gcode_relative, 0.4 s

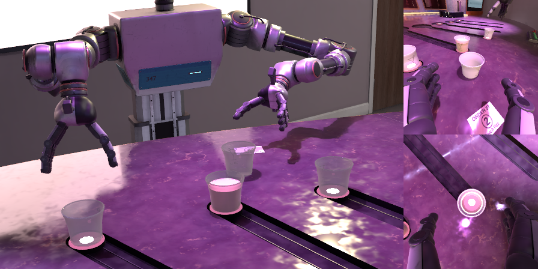R 809 -450 176, 39 -10 -92, -24 -97 0, 126, tips 0 -74 145, 23 72 146, 0 72 147, -23 72 147. L 553 111 119, 61 -71 -34, -76 -65 0, 120, tips 0 70 145, 23 -68 146, 0 -68 147, -23 -68 147. Camera 2099 -623 673, -89 32 -33, 35 93 -5

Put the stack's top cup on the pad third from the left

T1 G91 G1 X-6.3 Y1.8 Z17.7
T2 G91 G1 X0.0 Y0.0 Z0.0 A0.0 B0.0 C0.0 S120.8
